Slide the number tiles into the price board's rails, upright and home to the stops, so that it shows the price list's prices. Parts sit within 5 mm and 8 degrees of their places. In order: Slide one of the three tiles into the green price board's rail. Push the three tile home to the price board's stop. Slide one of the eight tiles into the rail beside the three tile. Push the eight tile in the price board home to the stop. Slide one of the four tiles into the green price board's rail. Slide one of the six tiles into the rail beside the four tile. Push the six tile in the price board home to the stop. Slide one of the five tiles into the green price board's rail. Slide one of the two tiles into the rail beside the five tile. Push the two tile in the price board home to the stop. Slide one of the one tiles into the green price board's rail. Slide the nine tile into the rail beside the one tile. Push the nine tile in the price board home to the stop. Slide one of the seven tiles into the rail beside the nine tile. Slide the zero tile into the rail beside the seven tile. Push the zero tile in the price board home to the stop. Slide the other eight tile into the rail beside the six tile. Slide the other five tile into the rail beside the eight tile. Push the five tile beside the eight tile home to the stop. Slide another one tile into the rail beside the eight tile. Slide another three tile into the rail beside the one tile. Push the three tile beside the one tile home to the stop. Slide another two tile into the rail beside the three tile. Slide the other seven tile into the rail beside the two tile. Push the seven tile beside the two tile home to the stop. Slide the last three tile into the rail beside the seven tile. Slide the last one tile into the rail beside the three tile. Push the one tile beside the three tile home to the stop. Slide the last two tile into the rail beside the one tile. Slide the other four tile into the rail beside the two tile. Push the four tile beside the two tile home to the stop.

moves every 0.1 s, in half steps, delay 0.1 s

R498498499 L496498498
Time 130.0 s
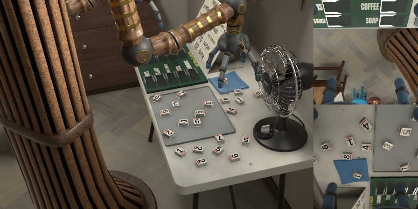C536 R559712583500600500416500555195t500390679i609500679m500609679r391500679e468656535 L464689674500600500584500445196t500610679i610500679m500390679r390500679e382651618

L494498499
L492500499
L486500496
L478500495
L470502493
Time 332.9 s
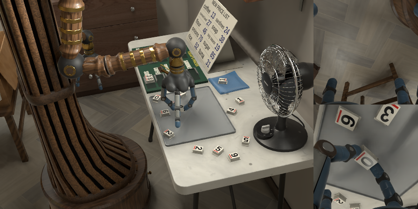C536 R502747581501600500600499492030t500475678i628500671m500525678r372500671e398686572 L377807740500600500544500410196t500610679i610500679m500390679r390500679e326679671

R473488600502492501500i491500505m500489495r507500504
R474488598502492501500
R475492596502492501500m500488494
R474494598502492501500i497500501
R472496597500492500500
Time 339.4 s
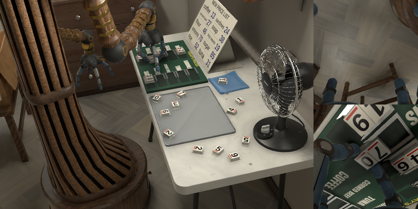C536 R472755697500600500598499521038t500471679i641500660m500529679r360500660e439687598 L377807741500600500544500410196t500610679i610500679m500390679r390500679e326679671

Ri501500501r499500500
Rt500499500i502500500r499500500
Ri503500498r499500500
R500498491r498500499
R501496483i502500498r497500498
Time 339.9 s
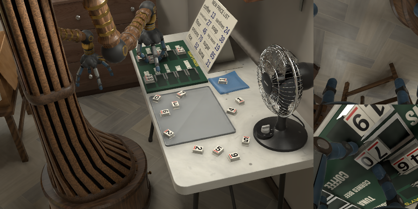C536 R472755697500600500598499522044t500468679i645500659m500532679r357500659e438687598 L378807741500600500544500410196t500610679i610500679m500390679r390500679e326679671

R505498474r497500498
R507498468
R506498472
R503498479
R503498488
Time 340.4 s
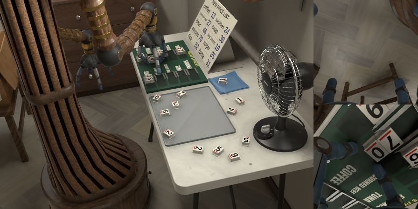C536 R473754691500600501598500522044t500468679i646500657m500532679r354500657e434688594 L377807740500600500544500410196t500610679i610500679m500390679r390500679e326679671

hold
hold
hold
Rt500502500m500497500
Rt500508500m500492500
Rt500512500m500488500
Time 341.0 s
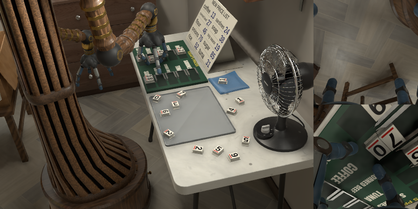C536 R473754690500600500598499521042t500469679i646500657m500531679r354500657e434688593 L378807741500600500544500410196t500610679i610500679m500390679r390500679e326679671

Rt500512500m500488500
Rt500512500m500487500
Rt500507496i498500502m500488494r502500501
Rt500501500i500501500m500497499r501500500
Rt500503499i499500500m500495498
